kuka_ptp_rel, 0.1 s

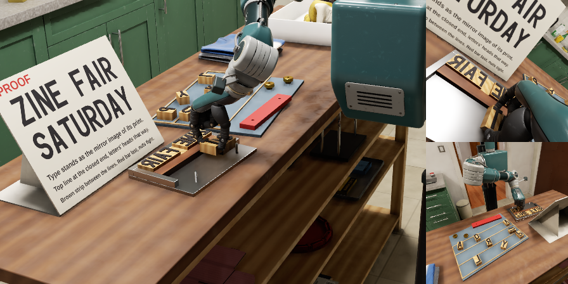R joints 96 15 -110 129 51 -93 124, 396 53 43, 1 0 -100, 100 -10 1, 23, tips 15 20 124, 15 72 125, 7 44 63, -10 42 56, -22 42 51. Torso joints 667. Base. Camera -291 1236 664, 45 -79 -41, -88 -48 -5

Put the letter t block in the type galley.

PTP_REL {A1 0.85, A2 -0.11, A3 -0.41, A4 0.15, A5 0.52, A6 0.53, A7 0.39}
GRIP(8.1)
SET_torso({t1 -3.4})
